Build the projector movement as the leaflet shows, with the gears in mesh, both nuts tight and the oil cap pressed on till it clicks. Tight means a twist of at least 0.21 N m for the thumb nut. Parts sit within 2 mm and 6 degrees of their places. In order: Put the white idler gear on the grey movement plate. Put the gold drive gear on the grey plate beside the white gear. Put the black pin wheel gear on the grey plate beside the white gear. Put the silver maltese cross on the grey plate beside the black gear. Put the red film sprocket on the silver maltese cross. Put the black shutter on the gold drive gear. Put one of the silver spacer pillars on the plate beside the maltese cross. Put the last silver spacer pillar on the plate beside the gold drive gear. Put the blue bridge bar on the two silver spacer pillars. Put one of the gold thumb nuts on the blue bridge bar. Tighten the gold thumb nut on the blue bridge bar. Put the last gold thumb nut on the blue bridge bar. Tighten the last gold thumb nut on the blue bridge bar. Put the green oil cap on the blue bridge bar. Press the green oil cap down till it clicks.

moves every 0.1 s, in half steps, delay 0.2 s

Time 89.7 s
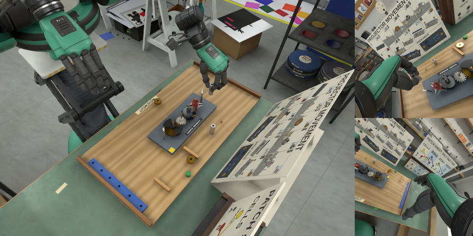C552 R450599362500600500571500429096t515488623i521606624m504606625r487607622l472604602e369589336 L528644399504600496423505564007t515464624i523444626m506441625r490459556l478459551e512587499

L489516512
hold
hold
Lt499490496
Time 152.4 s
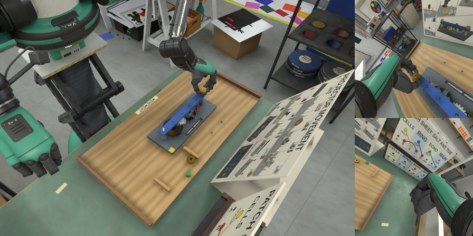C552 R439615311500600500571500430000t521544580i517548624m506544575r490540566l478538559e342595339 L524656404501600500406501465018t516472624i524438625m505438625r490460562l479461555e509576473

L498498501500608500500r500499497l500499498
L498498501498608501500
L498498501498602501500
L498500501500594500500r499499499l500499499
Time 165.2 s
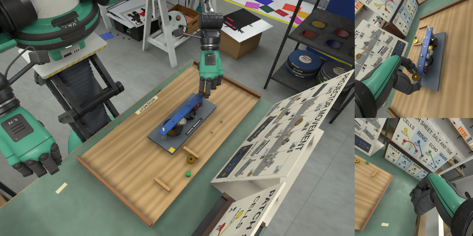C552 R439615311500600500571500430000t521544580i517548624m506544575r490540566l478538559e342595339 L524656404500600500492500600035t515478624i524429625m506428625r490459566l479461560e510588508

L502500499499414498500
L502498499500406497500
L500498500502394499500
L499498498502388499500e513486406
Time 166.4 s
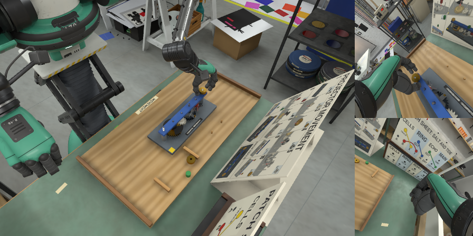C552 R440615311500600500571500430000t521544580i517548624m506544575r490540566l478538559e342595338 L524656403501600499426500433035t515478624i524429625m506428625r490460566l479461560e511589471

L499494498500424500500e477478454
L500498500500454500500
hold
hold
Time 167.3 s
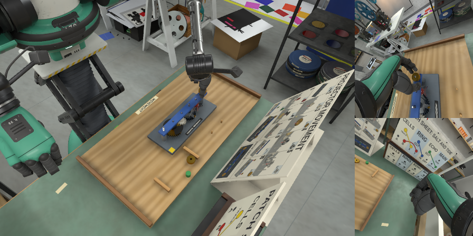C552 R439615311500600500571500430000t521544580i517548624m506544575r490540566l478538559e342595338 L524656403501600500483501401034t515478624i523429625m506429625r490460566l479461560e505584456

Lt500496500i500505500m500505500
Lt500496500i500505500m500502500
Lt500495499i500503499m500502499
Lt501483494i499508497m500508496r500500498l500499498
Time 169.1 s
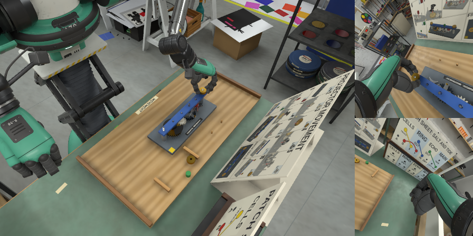C552 R439615311500600500571500430000t521544580i517548624m506544575r490540566l478538559e342595338 L524656403500600500402500481019t517471624i523437625m506436625r490459557l479460552e510576477

L500498503499608498500e497540603
L503498503497602500500r500498499
L503498503498596501500
L503500503498590501500t499470487
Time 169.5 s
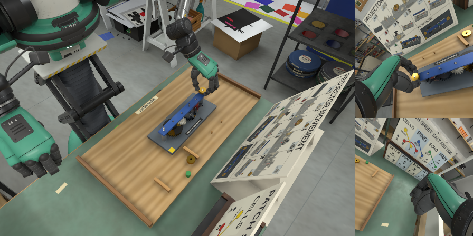C552 R439615311500600500571500430000t521544580i517548624m506544575r490540566l478538559e342595338 L524656403500600501417500556018t517470624i523437625m506436625r490458556l478459551e511583499

L503500503498582501500
L503500503498576501500
L504500502500576500500
L504498502500578500500
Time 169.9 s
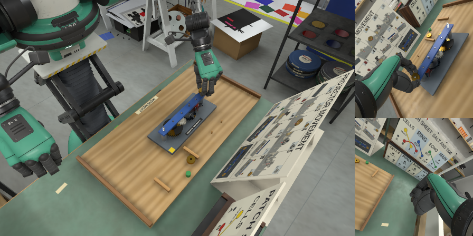C552 R439615311500600500571500430000t521544580i517548624m506544575r490540566l478538559e342595338 L524656403500600501469499595018t517470624i523437625m506436625r490457556l478459551e509587508

L504498502498582501500
L504500499498592501500
L504500499500602503500
L504500499500608503500e513514406
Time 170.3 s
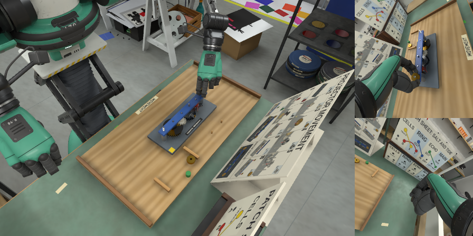C552 R439615311500600500571500430000t521544580i517548624m506544575r490540566l478538559e342595338 L524656404501600501525499597018t516470624i523437625m506435625r490457556l478459551e511590505

L503500497501610502500
L502498499500610500500
L502498499501608502500e489506390
L500500497503608500500t499471488m499516492
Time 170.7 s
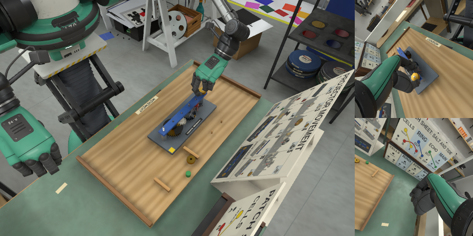C552 R439615311500600500571500430000t521544580i517548624m506544575r490540566l478538559e342595338 L524656404500600500585500553018t516470624i523437625m506435625r490457556l478459551e513594488

L500498497502610499500
L499498498502610499500e475498409
L497498497503608500500
L497498497503592500500
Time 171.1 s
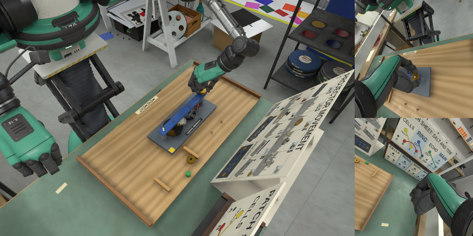C552 R440615311500600500571500430000t521544580i517548624m506544575r490540566l478538559e342595338 L524656404500600499597500478018t516470624i523437625m505435625r490457556l478459551e510596467

L496498498503570500500e486488470
L496498498502540499500
hold
hold
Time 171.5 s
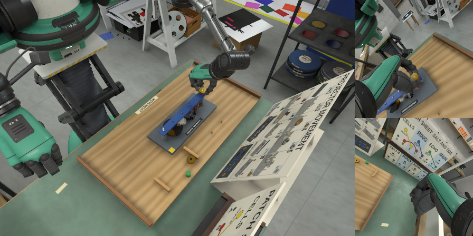C552 R440615311500600500571500430000t521544580i517548624m506544575r490540566l478538559e342595338 L525656404500600500564500423018t516470624i523438625m505436625r490457556l478459551e506594456

L494498499501496502500t499476491i499511496m500513495
L494498499501488502500t499491498i500504499m500505499
L494500499500484500500t500501500i500499500m500499500
L497500500500478500500i499498500m500499500
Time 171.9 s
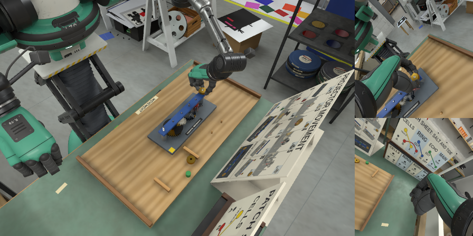C552 R440615311500600500571500430000t521544580i517548624m506544575r490540566l478538559e342595338 L525656404501600501559500420018t516470624i523438625m505436625r490457556l478459551e506593455

L497500500500464500500t500501500i499498500m500498500
L497500500498446501500t500501500i499498500m500498500
L498500501498422501500t500504500i500495500m500495500r500501501l500500501e517504540
L501500502500400500500t500506500i500493500r500502504l500501503
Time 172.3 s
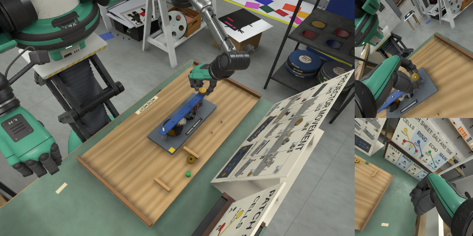C552 R439615311500600500571500430000t521544580i517548624m506544575r490540566l478538559e342595338 L524656404501600501572500431023t516473624i523435625m505434625r490457556l478459551e506595457

L501498502500390500500m501497500l501503504
L500498503498388501500t500502500i500498500r500502506l501502505e524496605
L500498503497386500500r500500504l500501503
L500498503497386500500r500500504l500500502
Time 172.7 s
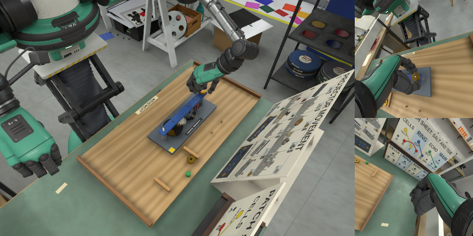C552 R440615311500600500571500430000t521544580i517548624m506544575r490540566l478538559e342595338 L524657403500600501599500490034t516478624i523429625m505429625r490459559l478460553e511596469

L500498500497386500500r500500502l500500502e499488618
L500498500497388500500t499499500r500500502
L498498501497394500500r500500502l501500502
L498498501497400500500e484480572
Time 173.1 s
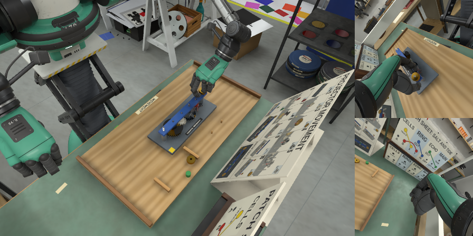C552 R440615311500600500571500430000t521544580i517548624m506544575r490540566l478538559e342595338 L524657404501600501575499566034t516478624i523429625m506429625r490459564l478461557e513594492

L498498501497408500500r500501501
L499498498497418500500l500500501
L497500500500422500500
Re500500500 L497500500500422500500e498508510
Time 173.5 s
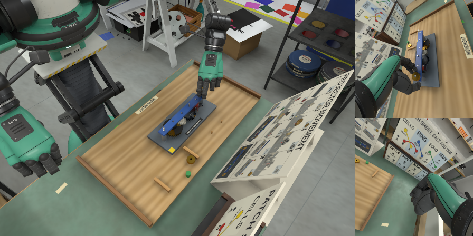C552 R440615311500600500571500430000t521544580i517548624m506544575r490540566l478538559e342595338 L525656404500600501512499599033t515478624i523429625m506429625r490459566l479461559e510590507

L499500498499418498500
L502500499499414498500
L502496499499404498500
L500498500502392499500
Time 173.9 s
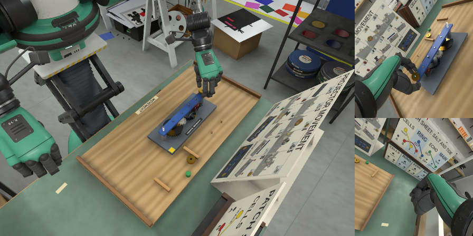C552 R440615311500600500571500430000t521544580i517548624m506544575r490540566l478538559e342595338 L524657404499600500456500590033t515478624i523429625m506429625r490460566l479461560e510590509

L499500498502386499500
L500500497502386499500
L500500500502386499500e503496391
L498500501503386500500
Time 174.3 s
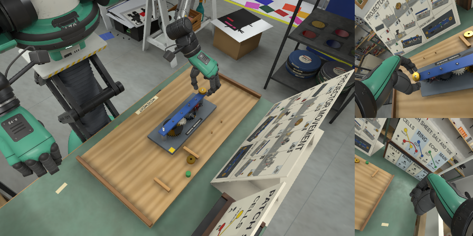C552 R439615311500600500571500430000t521544580i517548624m506544575r490540566l478538559e342595338 L524656404500600499407500536033t515478624i523429625m506429625r490460566l479461560e512589497

L498498501503386500500
L497500500504388502500e484500405
L497502500504388502500e474468405
L497498500503390500500e468454410
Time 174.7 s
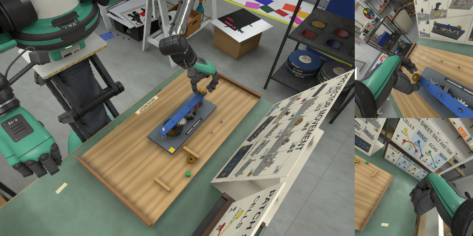C552 R440615311500600500571500430000t521544580i517548624m506544575r490540566l478538559e342595338 L524656404501600498410500457033t515478624i523429625m506429625r490460566l479461560e512591476

L499496498502404499500e472472435
L500496500501426502500e481492458
L500498503501458502500
hold
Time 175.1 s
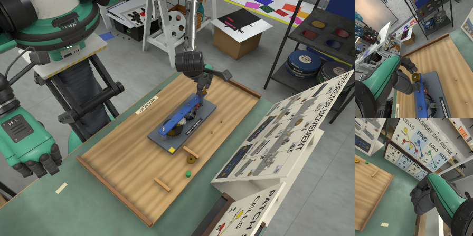C552 R439615311500600500571500430000t521544580i517548624m506544575r490540566l478538559e342595338 L524657404501600500465500406033t515478624i523429625m506429625r490460566l479461560e507584460

L498500501500498500500
hold
Lt500497500i500502500m500503500
Lt500495500i500504500m500505500
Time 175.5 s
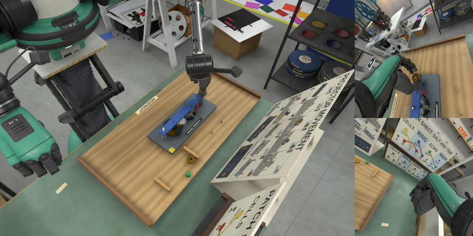C552 R440615311500600500571500430000t521544580i517548624m506544575r490540566l478538559e342595339 L524656404501600500483501401033t515478624i523429625m506429625r490460566l479461560e506585457

Li500504500m500505500
Lt500496500i500504500m500505500
Lt500501500i500504500m500505500
Li500504500m500505500
